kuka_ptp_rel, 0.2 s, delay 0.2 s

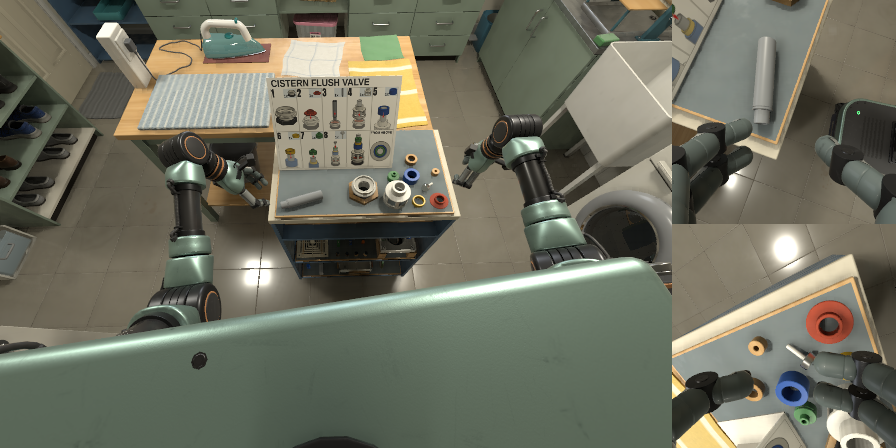R joints 14 35 82 35 -82 -155, 543 -466 1010, 27 -1 -96, -83 50 -24, 39, tips 0 -29 129, 12 27 131, -12 27 131. L joints 20 1 88 29 -101 17, 537 136 1036, 8 -46 -88, -99 -17 0, 46, tips 0 32 146, 12 -32 147, -12 -31 147. Torso joints 919. Base. Camera 114 -11 1659, 43 -6 -90, -15 -99 0

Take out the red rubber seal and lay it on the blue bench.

R: PTP_REL {A1 -0.03, A2 0.05, A3 0.04, A4 0.06, A5 0.02, A6 0.02}
R: GRIP(39.5)
L: PTP_REL {A1 -0.07, A2 -0.05, A3 0.15, A4 -0.06, A5 -0.05, A6 0.03}
L: GRIP(45.9)
